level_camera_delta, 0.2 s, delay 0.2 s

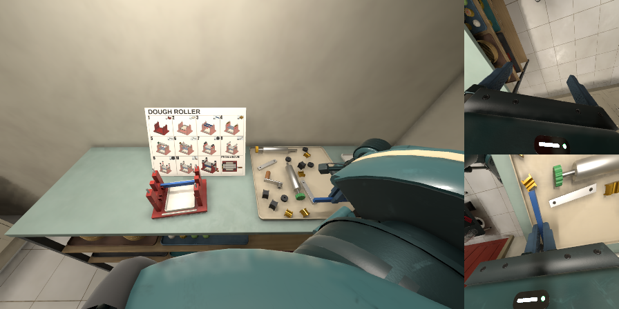R 347 469 282, 0 100 0, -3 0 100, 8. L -486 310 -89, 0 100 0, -48 0 -88, 110. Base. Head -31 43. Camera 563, 0 69 73, 100 0 0

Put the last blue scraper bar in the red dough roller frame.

R394468532499497500492 L500500500 B500500500
